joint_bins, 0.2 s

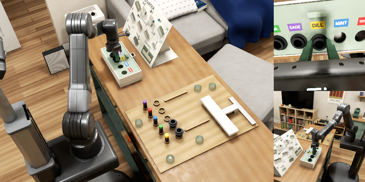R joints -59 54 67 0 59 60, 425 484 104, 0 0 -100, -2 -100 0, 32. Torso joints 506. Base. Camera 7 -916 1432, 23 62 -75, 90 -43 -8

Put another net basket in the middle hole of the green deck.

128 132 129 128 123 128 0 128 128 128 128
